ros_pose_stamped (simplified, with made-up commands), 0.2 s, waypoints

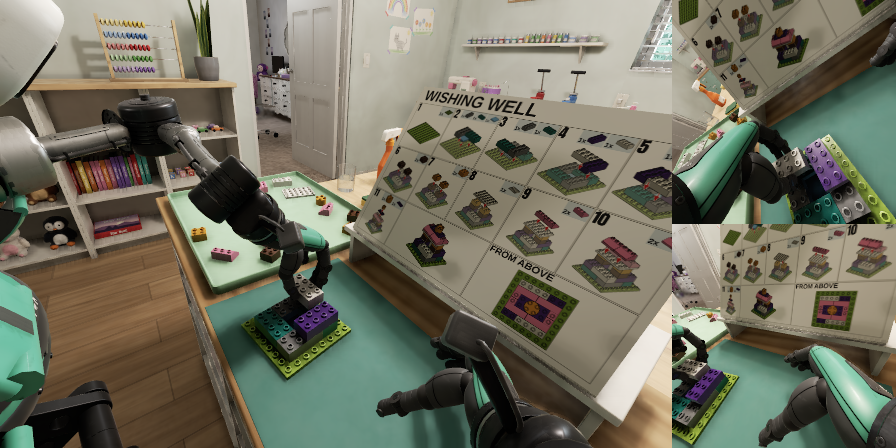R 462 -292 64, 0 70 -72, 100 0 0, 96, tips 15 -12 123, 21 106 124, 4 106 125, -13 107 122, -28 104 102. L 466 -76 59, 0 0 -100, -100 1 0, 26, tips 15 -26 124, 23 -67 126, 6 -67 125, -10 -43 56, -22 -41 51. Camera 222 -382 393, 63 62 -48, 72 -70 4
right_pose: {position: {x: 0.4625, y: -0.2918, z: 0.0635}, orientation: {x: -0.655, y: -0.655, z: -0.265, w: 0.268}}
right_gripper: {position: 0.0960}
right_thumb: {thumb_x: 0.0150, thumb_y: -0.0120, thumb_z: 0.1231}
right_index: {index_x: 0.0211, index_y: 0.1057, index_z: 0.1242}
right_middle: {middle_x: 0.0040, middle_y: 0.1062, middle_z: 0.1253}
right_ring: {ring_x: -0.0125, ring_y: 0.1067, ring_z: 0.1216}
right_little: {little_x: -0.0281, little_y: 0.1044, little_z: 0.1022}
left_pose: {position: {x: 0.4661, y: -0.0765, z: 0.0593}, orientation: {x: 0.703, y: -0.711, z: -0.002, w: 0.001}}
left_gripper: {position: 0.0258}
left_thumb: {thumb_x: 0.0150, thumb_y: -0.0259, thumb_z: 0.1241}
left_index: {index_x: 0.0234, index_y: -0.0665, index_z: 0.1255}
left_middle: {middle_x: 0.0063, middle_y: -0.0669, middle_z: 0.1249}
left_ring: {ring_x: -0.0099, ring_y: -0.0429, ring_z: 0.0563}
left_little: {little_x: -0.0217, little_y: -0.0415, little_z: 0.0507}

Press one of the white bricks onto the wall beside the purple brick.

right_pose: {position: {x: 0.4626, y: -0.2918, z: 0.0636}, orientation: {x: -0.655, y: -0.655, z: -0.265, w: 0.268}}
left_pose: {position: {x: 0.4653, y: -0.0768, z: 0.0567}, orientation: {x: 0.703, y: -0.711, z: -0.001, w: 0.002}}
left_gripper: {position: 0.0108}
left_thumb: {thumb_x: 0.0181, thumb_y: -0.0528, thumb_z: 0.1149}
left_index: {index_x: 0.0216, index_y: -0.0518, index_z: 0.1212}
left_middle: {middle_x: 0.0055, middle_y: -0.0542, middle_z: 0.1202}
left_ring: {ring_x: -0.0101, ring_y: -0.0427, ring_z: 0.0562}
left_little: {little_x: -0.0212, little_y: -0.0411, little_z: 0.0510}
